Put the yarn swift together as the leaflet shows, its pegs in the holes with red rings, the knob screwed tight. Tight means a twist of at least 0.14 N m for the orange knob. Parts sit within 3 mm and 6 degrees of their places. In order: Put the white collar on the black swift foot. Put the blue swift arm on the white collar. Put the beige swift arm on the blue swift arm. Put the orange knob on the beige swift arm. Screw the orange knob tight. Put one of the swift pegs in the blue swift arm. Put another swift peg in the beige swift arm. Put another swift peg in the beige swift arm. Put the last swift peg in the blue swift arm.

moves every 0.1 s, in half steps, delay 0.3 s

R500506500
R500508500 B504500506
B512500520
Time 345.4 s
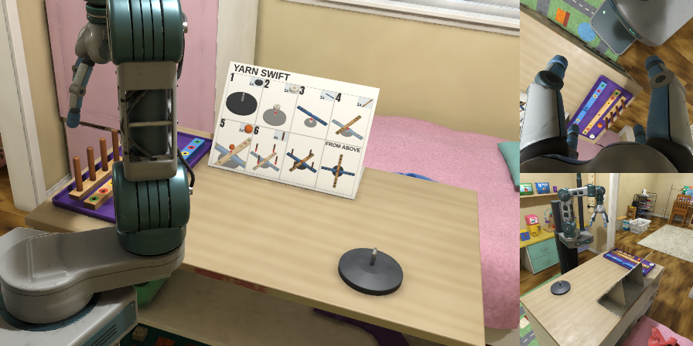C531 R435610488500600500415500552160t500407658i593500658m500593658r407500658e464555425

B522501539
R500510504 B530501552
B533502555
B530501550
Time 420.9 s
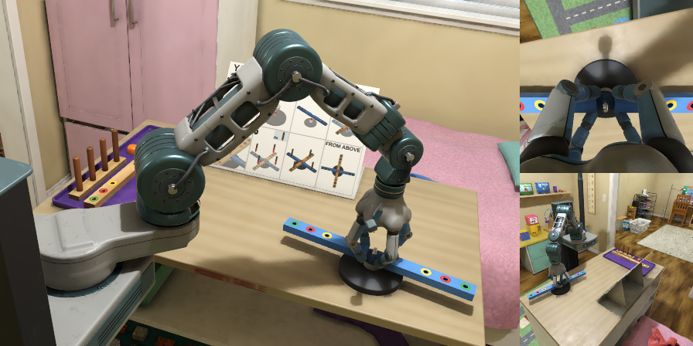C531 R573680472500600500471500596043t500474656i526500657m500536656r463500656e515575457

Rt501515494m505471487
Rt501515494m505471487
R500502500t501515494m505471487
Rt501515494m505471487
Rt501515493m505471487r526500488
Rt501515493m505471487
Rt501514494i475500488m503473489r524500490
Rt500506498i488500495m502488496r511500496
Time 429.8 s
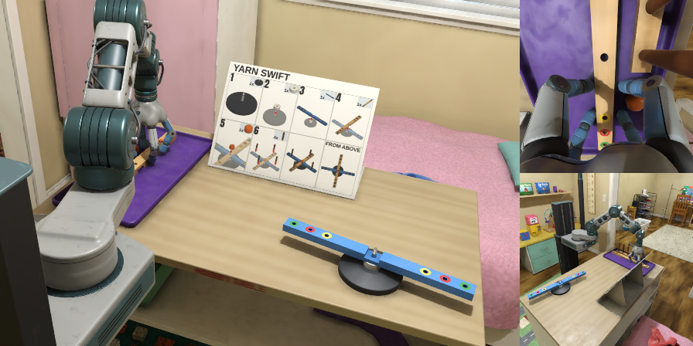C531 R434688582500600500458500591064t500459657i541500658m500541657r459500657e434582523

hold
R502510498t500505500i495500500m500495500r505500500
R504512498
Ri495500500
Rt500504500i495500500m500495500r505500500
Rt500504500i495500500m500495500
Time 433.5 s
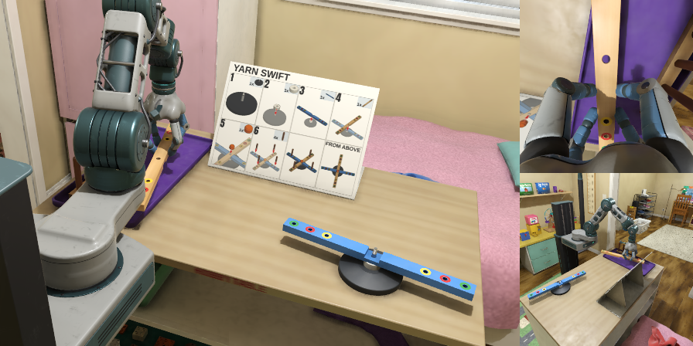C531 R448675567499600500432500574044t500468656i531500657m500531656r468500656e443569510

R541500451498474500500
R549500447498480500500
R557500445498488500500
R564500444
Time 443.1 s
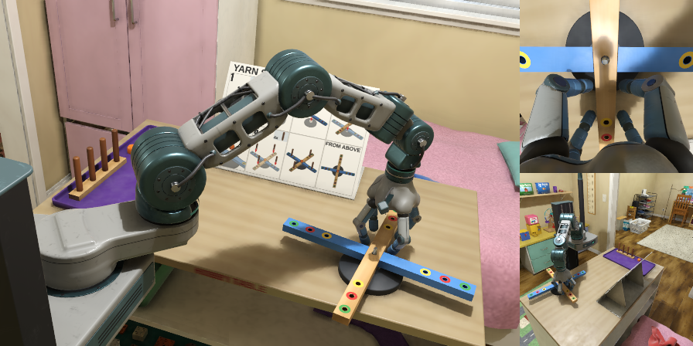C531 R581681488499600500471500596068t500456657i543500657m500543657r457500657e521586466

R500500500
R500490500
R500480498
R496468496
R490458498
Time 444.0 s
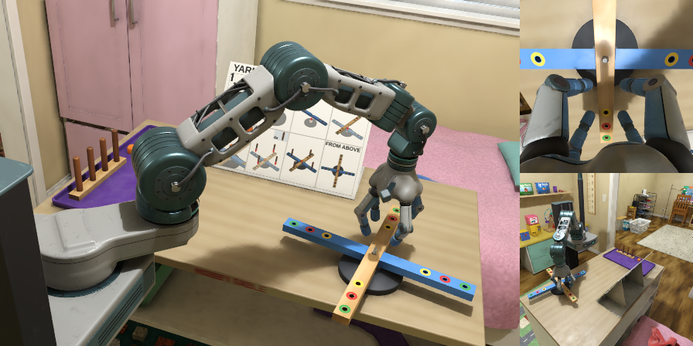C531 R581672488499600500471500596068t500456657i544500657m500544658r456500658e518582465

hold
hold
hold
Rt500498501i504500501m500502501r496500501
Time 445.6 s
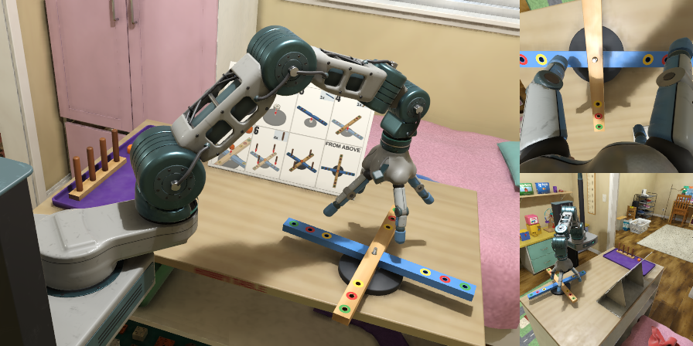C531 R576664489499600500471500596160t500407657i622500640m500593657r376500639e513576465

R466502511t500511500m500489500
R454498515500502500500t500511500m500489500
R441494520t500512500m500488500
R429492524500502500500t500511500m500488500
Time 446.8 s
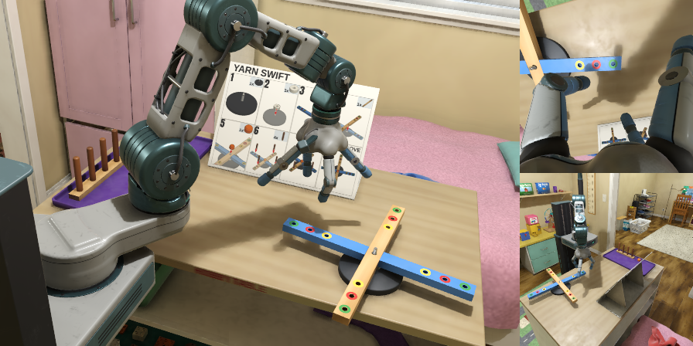C531 R539658505500600501476499597079t500452658i624500638m500550658r376500638e487561469

R413502552500504502500t500506500m500494500
R413504554t500503500m500494500
R413506556500502500500t500503499m500496499
R412504558500504500500t500506498i498500502m500491497r502500502
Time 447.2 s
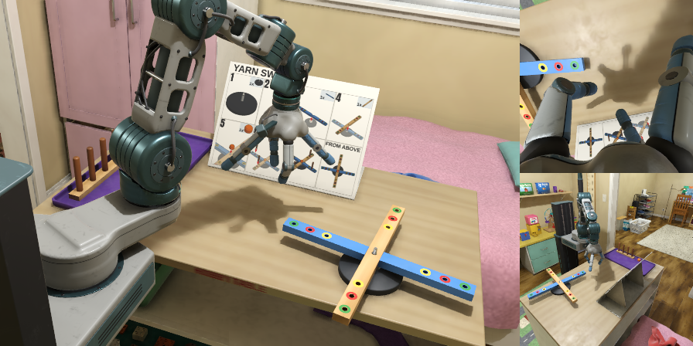C531 R519657517500600500479500598050t500467658i624500638m500536658r376500638e474558473

R412504560t500500499i500500499m500498500r500500499
R414506558500502502500t500498501
R415510556500504502500i501500499
R413510554
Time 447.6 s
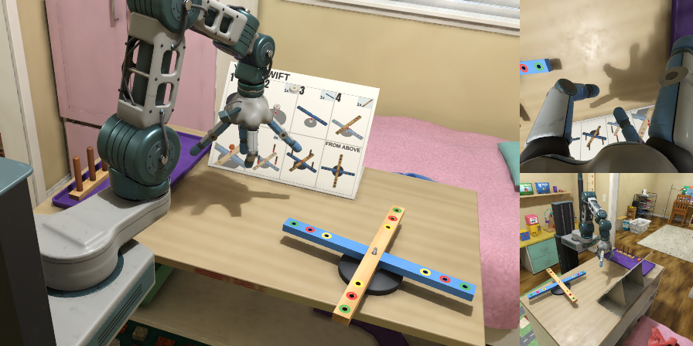C531 R500656529500600500481500598039t500472656i623500639m500530656r377500639e463557477

R413508554500502500500
R416506560500502500500
R418508566500504500500
R420510566
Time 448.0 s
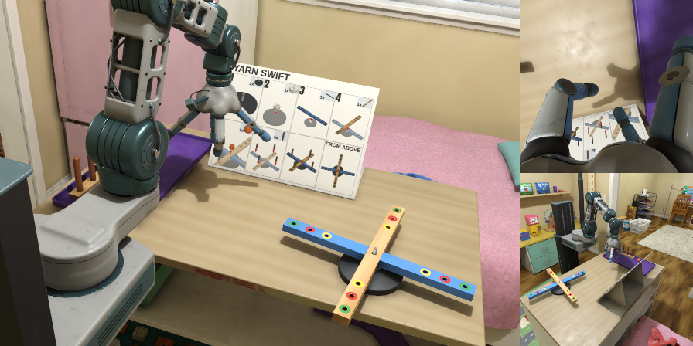C531 R481656541500600500483500599044t500468658i624500638m500531658r376500638e455557483

R420512564502502500500
R418514564502502500500
R420514564502504502500
R422516564
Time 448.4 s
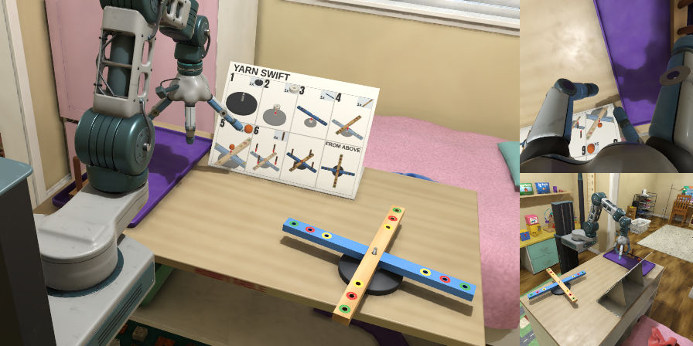C531 R464656555500600499486501599044t500468658i624500638m500531658r376500638e448559492

R424518566502502500500
R424522568500502500500
R424526566500504500500
R424530564502504500500
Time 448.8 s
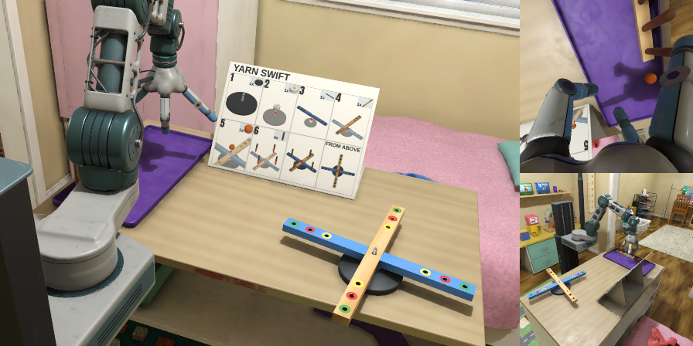C531 R447658569500600500488500599044t500468658i624500638m500531658r376500638e440563502

R431538554
R443554543502502500500
R461564531
R475564519502502500500
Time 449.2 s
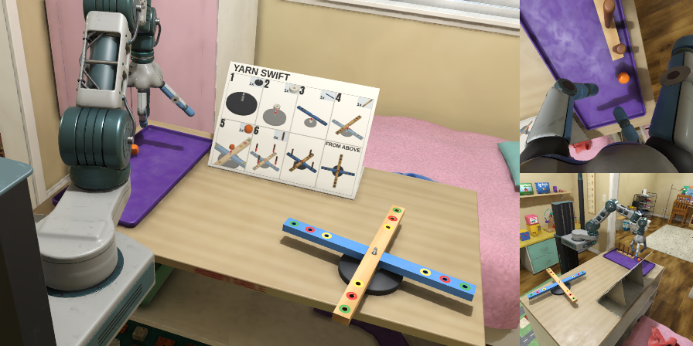C531 R430662583500600499491501600044t500468658i624500638m500531658r376500638e432572514

R486558508502502500500
R494550502502502500500
R500540500
R502528500
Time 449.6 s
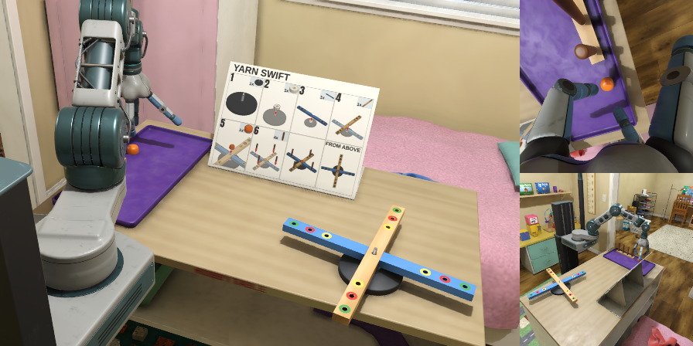C531 R422674589500600499492501600044t500468658i624500638m500531658r376500638e427580522

R502518498
hold
hold
hold
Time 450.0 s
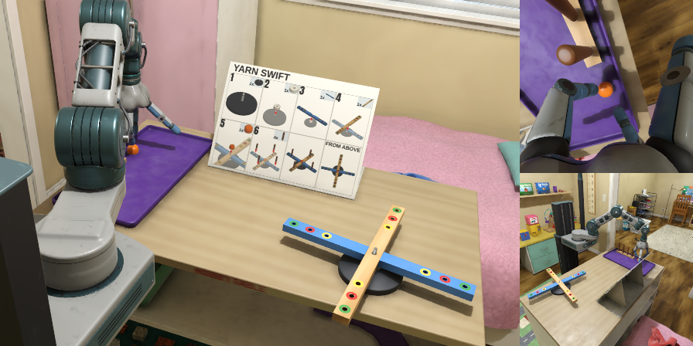C531 R422680589500600500493500600044t500468658i624500638m500531658r376500638e426583524

R498516500
R496524498
R494530498
R494530498
hold
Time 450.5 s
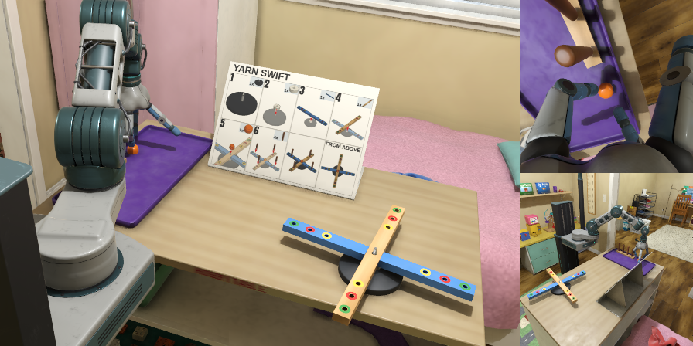C531 R422681589500600500493500600044t500468658i624500638m500531658r376500638e426583525

R500512498
hold
hold
hold
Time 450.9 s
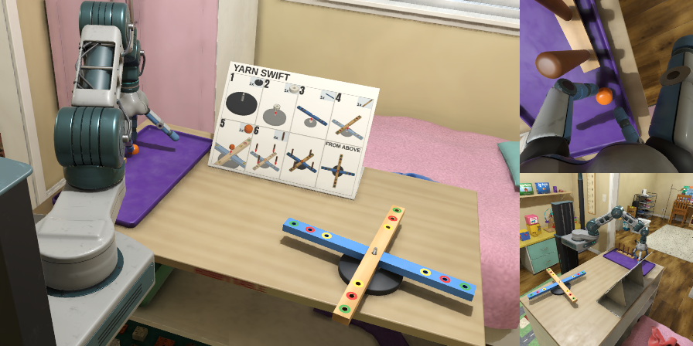C531 R421684589500600500493500600044t500468658i624500638m500531658r376500638e425585526

R500512500
R500516500
R498518500
R498518500
R498518500
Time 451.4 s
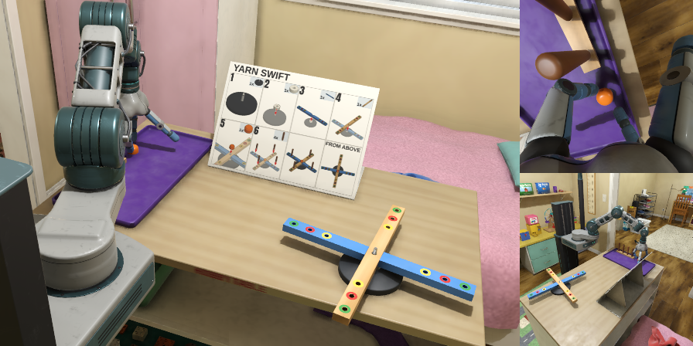C531 R421685588500600500493500600044t500468658i624500638m500531658r376500638e425585526

R500516500
R502512498
R502512496
hold
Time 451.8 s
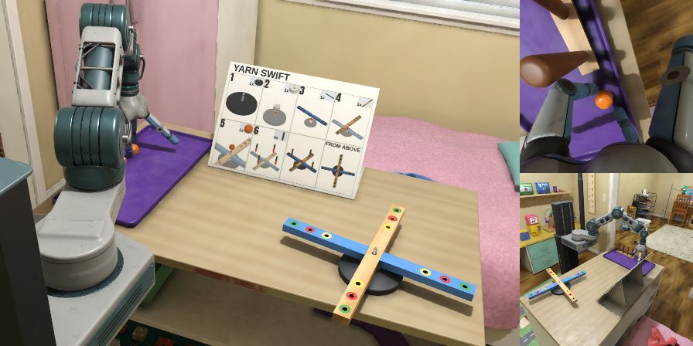C531 R421687588500600500493500600044t500468658i624500638m500531658r376500638e425586526

R500510500
hold
hold
R500510502
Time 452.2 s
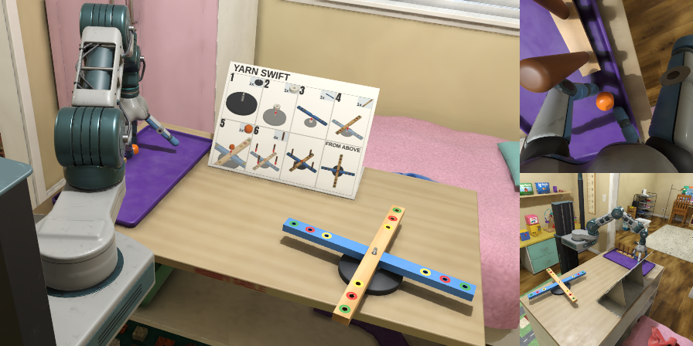C531 R421688588500600500493500600044t500468658i624500638m500531658r376500638e425586526

R502510502
hold
hold
hold
Rt500506500m500495500
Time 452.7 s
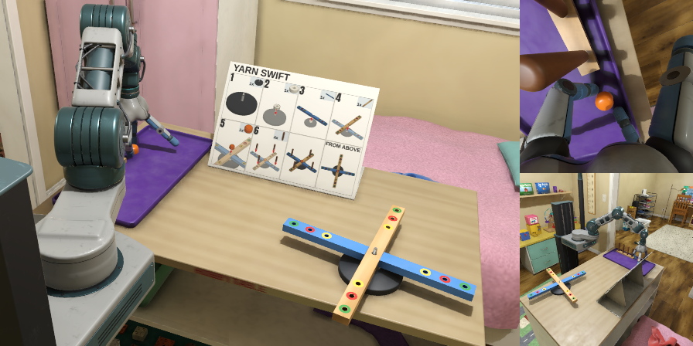C531 R421689588500600500493500600044t500468658i624500638m500531658r376500638e425587527

hold
Rt500506500m500495500
Rt500506500m500495500
Rt500506500m500495500
Rt500506500m500495500
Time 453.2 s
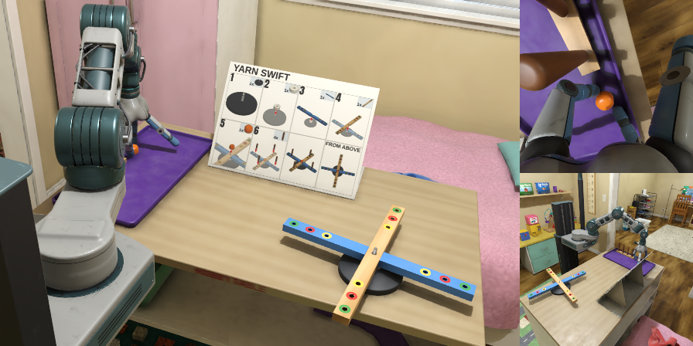C531 R421689588500600500493500600037t500473658i624500638m500528658r376500638e425587527

Rt500503498m500496498
Rt500507496i497500503m500489495r502500502
Rt500510494i493500506m500483491r506500505
Rt500511494m500482491r507500506
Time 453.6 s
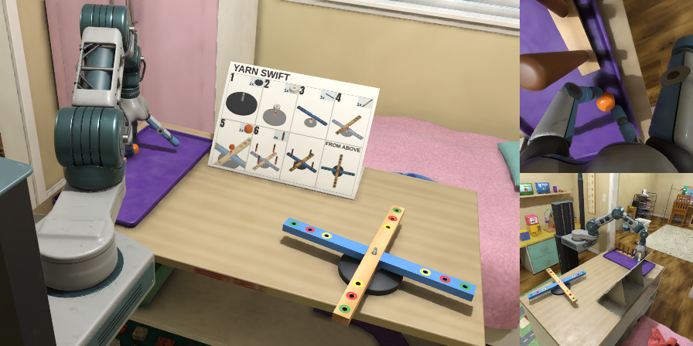C531 R421688588500600500493500600028t500478659i624500638m500525658r376500638e425587527

Rt500511495i493500506r507500506
Ri493500505r507500505
Ri493500505r507500505
Ri493500505r507500505
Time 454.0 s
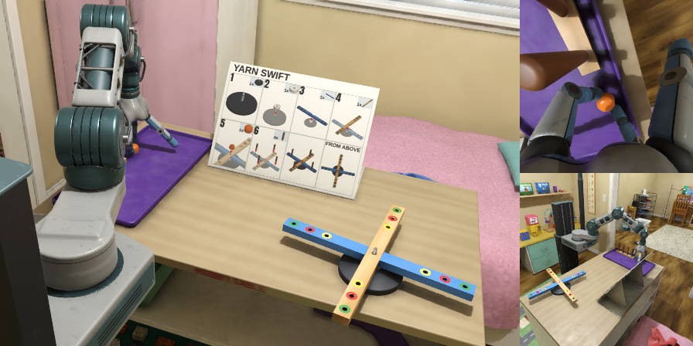C531 R421689588500600500493500600026t500479657i619500642m500524657r380500642e425587527

Ri493500505r507500505
Ri493500505r507500505
hold
Ri499500501
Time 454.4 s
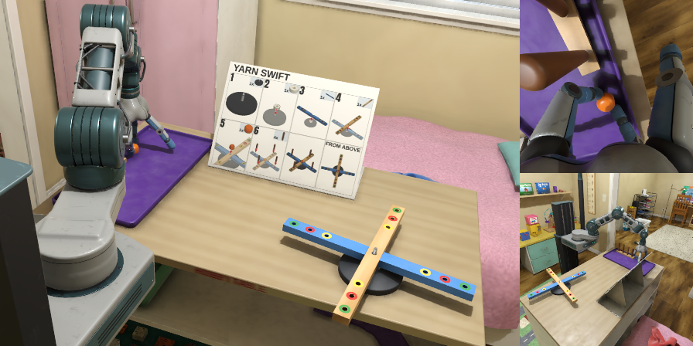C531 R421689588500600500493500600026t500479657i611500648m500524657r388500648e425587527

Ri502500498r500500499
Ri504500497r498500499
Rr499500499
Rm500482492r503500502
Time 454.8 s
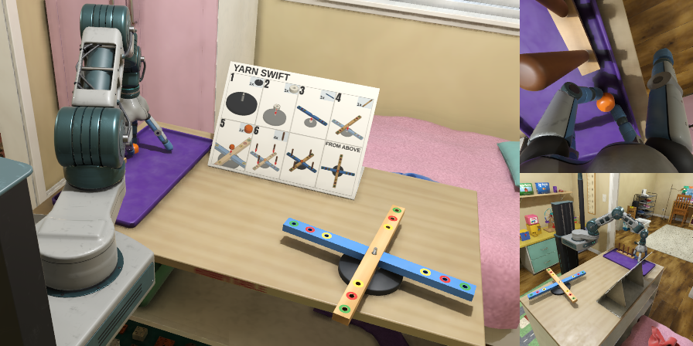C531 R421689588500600500493500600026t500479657i605500653m500524657r395500653e425587527

R502504500r501500501
R502496500r502500501
R502486500r499500499
R502474500r498500499
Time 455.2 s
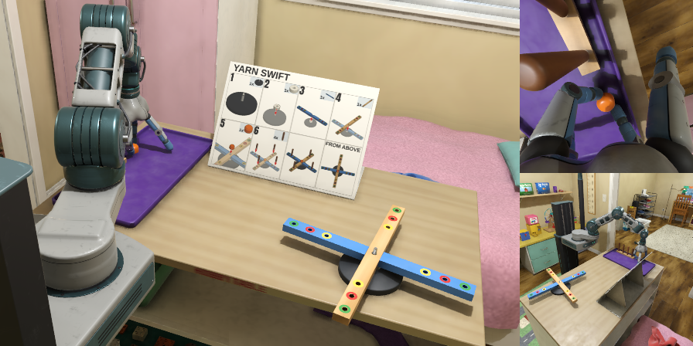C531 R421689588500600500493500600026t500479657i609500650m500524657r394500652e425587527

R502464500r501500500
R502456498
R508448498t500510496r501500500
R516442494r503500501
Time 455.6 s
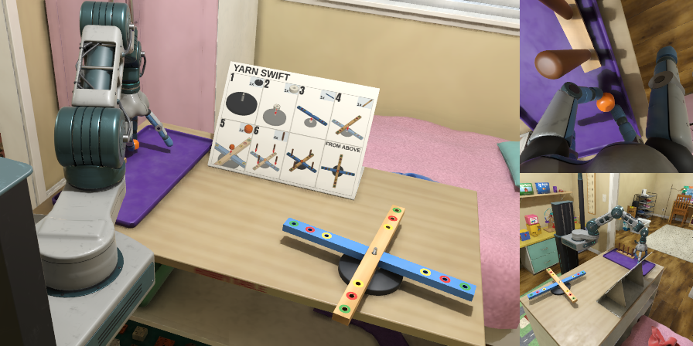C531 R421684588500600500493500600026t500479657i609500650m500524657r395500652e426585525

R530438483r504500502
R545440471
R561450458t500511495r505500502
R571464448498498500500
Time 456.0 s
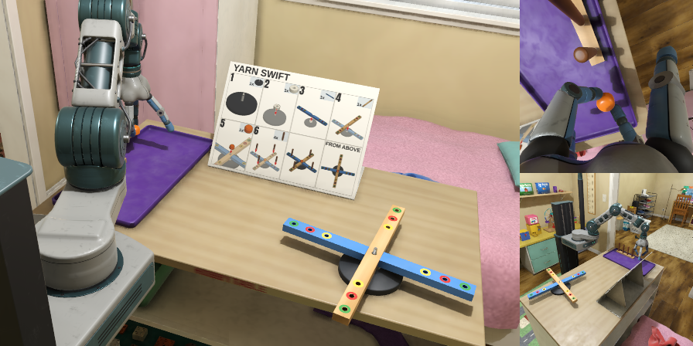C531 R423671588500600501493499600026t500478657i609500650m500523657r396500653e427579521

R576474444498496500500
R578482442498496500500
R578492436498496500500
R578500428498496500500
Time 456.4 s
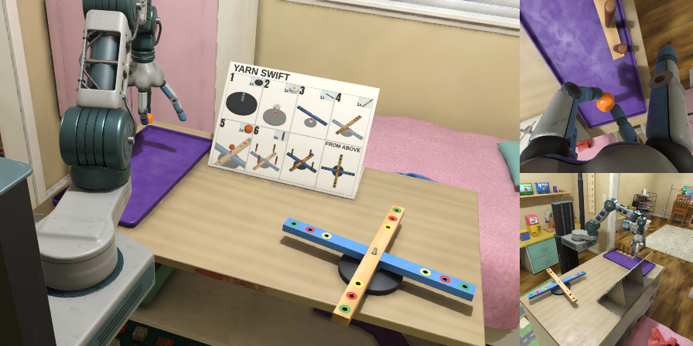C531 R435659579500600501493499600026t500478657i609500650m500523657r402500655e434569511

R580504428500496500500
R582506428500496500500
R580508430498496500500
R574508430498496500500
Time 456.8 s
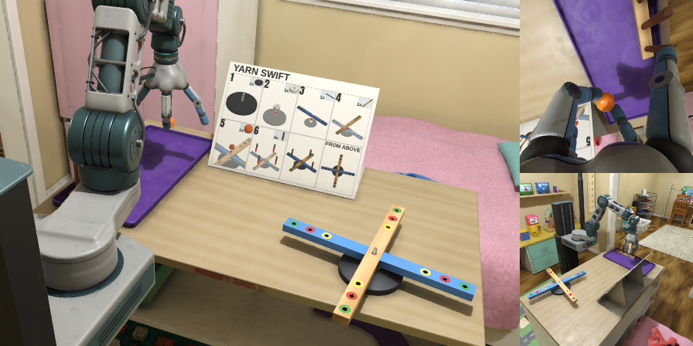C531 R452655565500600501489499599026t500478657i609500650m500523657r403500656e442562500

R574510430
R574512430498496500500
R574510432498496500500
R574508434498496500500e519494466
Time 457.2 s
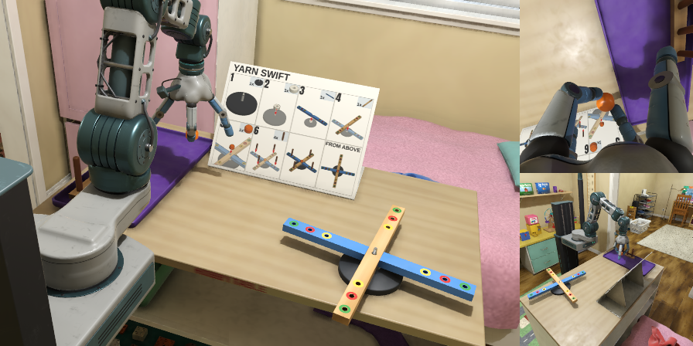C531 R469655550500600501486499599026t500478657i609500650m500523657r403500656e449558488

R576506434498496500500
R578506434
R580504434500496498500
R582504434500496498500
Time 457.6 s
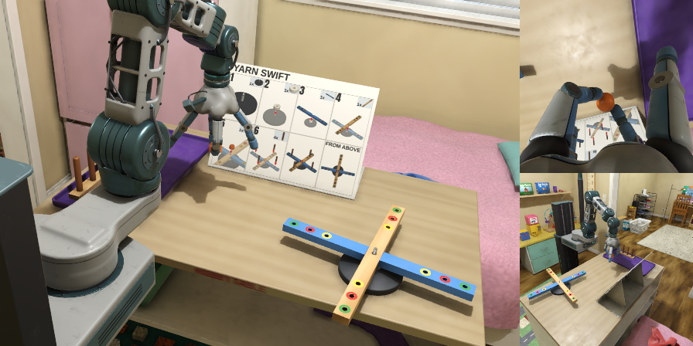C531 R485656535500600501483499599026t500478657i609500650m500523657r403500656e455557479

R582506436498496500500
R584510438498496500500
R586512438500496500500
R586512440
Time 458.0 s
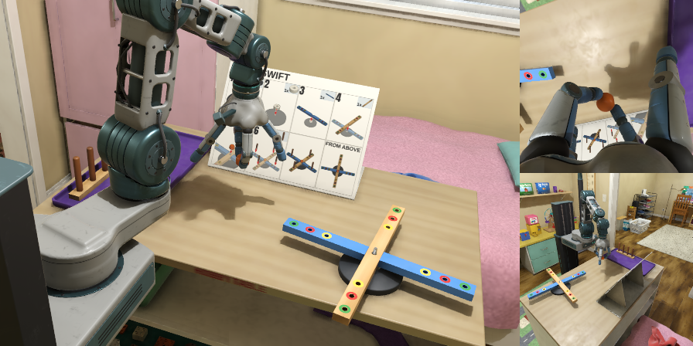C531 R502655521500600501480499598026t500478657i609500650m500523657r403500656e461556472

R588512442500496500500
R589516444
R590518442500496498500
R588518440500496498500
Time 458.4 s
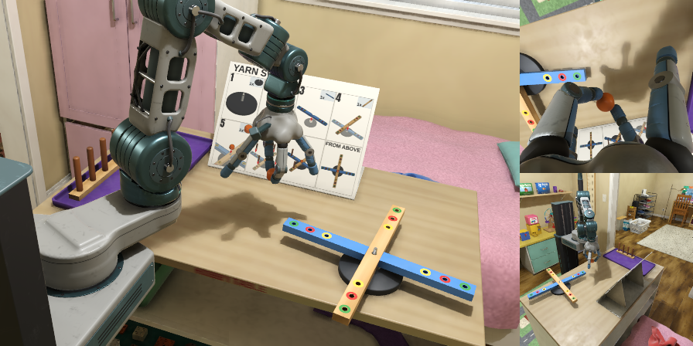C531 R520656507499600500477499597026t500478657i609500650m500523657r403500656e471557468

R586516442500496498500
R583514446500496498500
R579516448
R577518448500498498500
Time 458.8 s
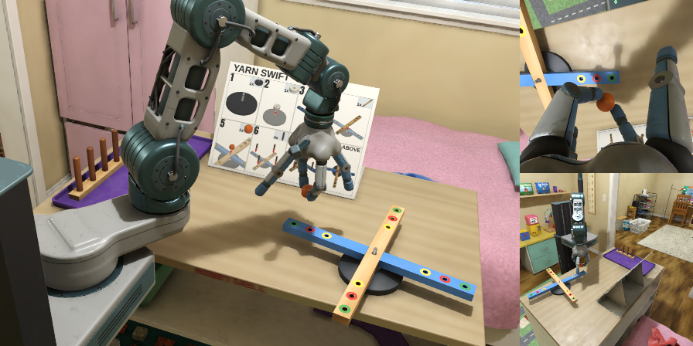C531 R539657495499600500474499596026t500478657i609500650m500523657r403500656e484559464

R571518452
R565518458
R555516463
R547516467t500509496m500484492
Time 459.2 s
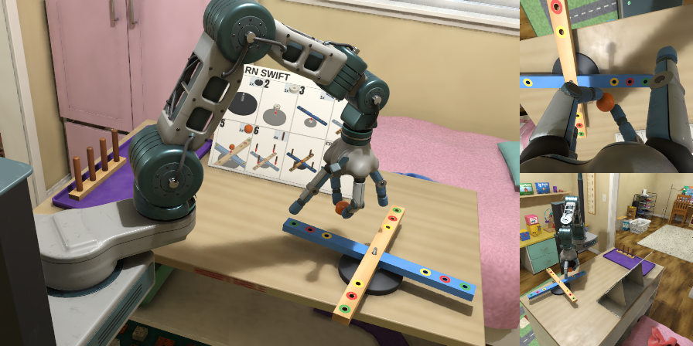C531 R557659483500600500471500596026t500478657i609500650m500523657r403500656e496563460

R537514475t500508497m500486493
R526514483t500505499m500491496
R516514488t500504499i501500499r498500499
R510512492t500505498i502500499m500492496r497500499
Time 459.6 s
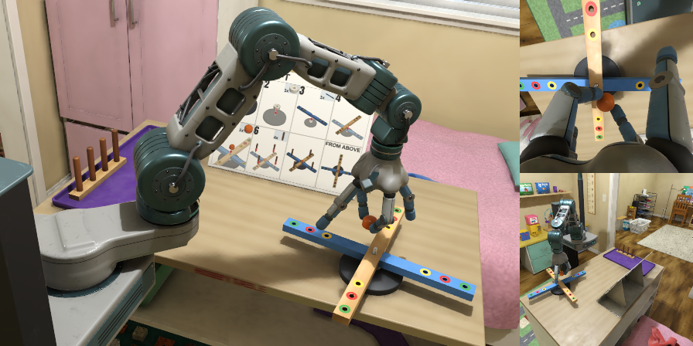C531 R569661475500600500471500596026t500478657i609500650m500523657r403500656e506568457

Rm500492497r496500498
hold
hold
R500518500
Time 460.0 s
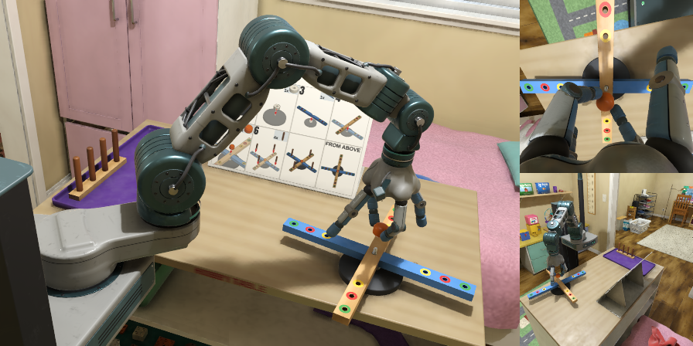C531 R573662472500600500471500596027t500477658i610500650m500523657r402500655e509570455

R500530498
R498538498
R498540498
R498538500
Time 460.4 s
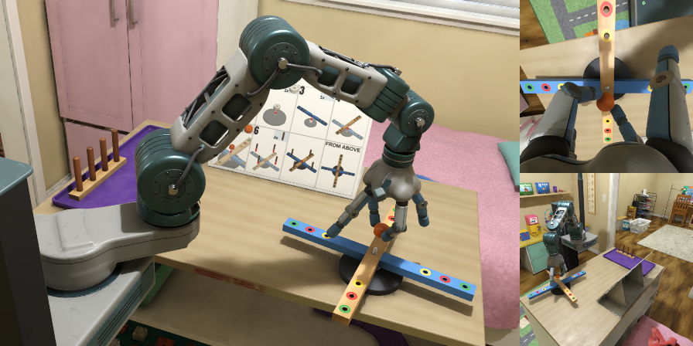C531 R574663472500600500471500596027t500478658i611500649m500524657r399500654e509570455

R498534502
R498522502
hold
hold
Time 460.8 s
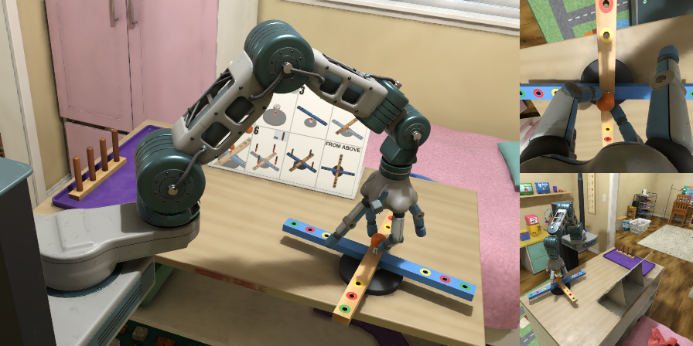C531 R573670471500600500471500596027t500478658i611500649m500524657r399500654e511572456

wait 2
R500508502
R498508504
R498508504
R500508504
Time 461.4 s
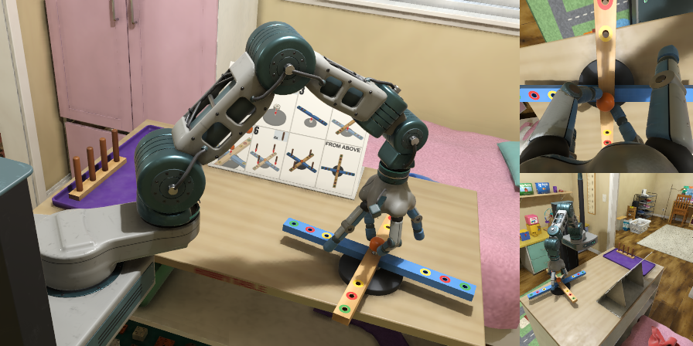C531 R573672472500600500471500596027t500478658i611500649m500524657r399500654e512572456

R500510502
R500512500
R500512500
R500512500
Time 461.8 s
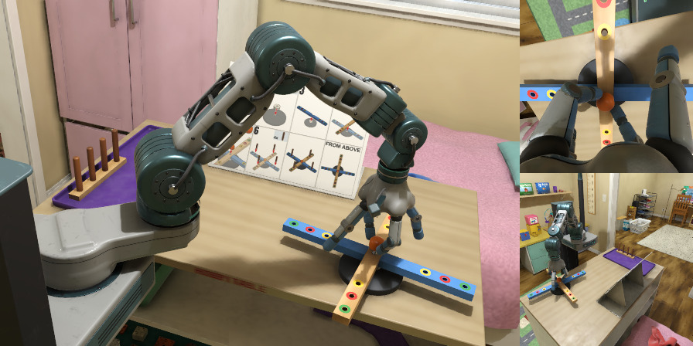C531 R573672472500600500471500596027t500478658i611500649m500524657r399500654e512572457

hold
R500510500
R502512500
hold
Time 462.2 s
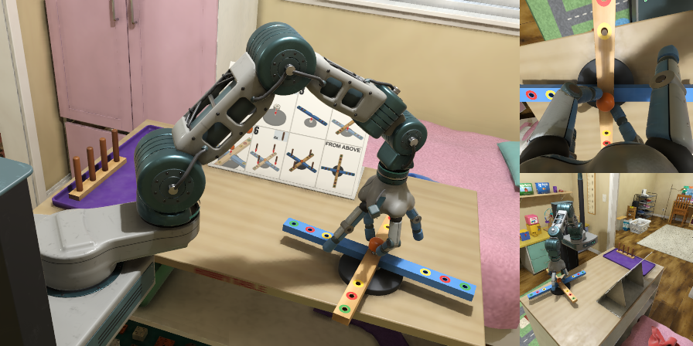C531 R573673472500600500471500596027t500478658i611500649m500523657r399500654e512572457

R500502500t500507497m500489495
Rm500488494r502500501
Ri499500500
Rm500488495r503500502
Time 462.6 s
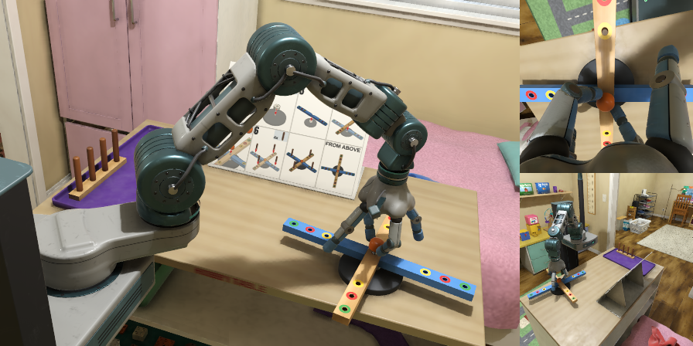C531 R573673472500600500471500596027t500478658i611500649m500524657r399500654e512573457

Ri498500501
Ri494500504r502500501
Rt500505498i493500504m500492496
Ri495500503r499500499
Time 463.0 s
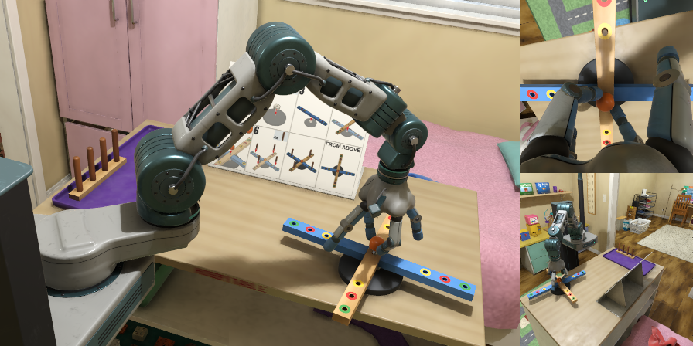C531 R573672472500600500471500596026t500478658i610500649m500523657r401500655e512572457

R498510500i499500500r497500499
Ri499500500
R500510500
R500510500i498500501m500492497r498500499
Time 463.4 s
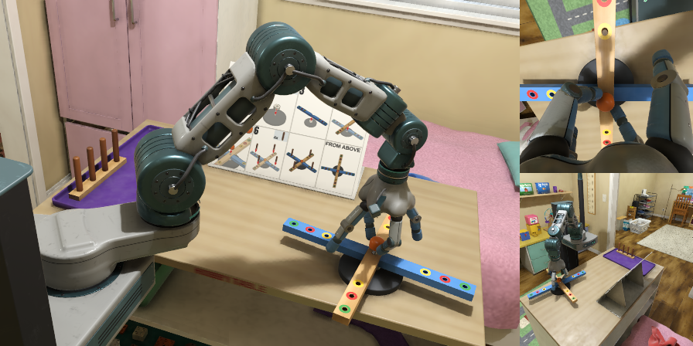C531 R573672472500600500471500596027t500478658i603500653m500524657r402500655e512572457

R500510500
R500510500
R500512500
hold
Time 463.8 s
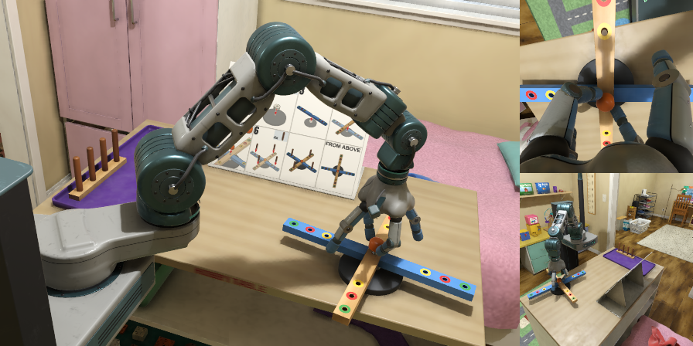C531 R573673472500600500471500596027t500478658i602500653m500524657r399500654e512572457

Rt500506498m500490496r501500500
Rt500507497i498500501m500488495r502500501
Rt500508496i497500501m500486494r503500501
Rt500509496i497500502m500485493r503500502
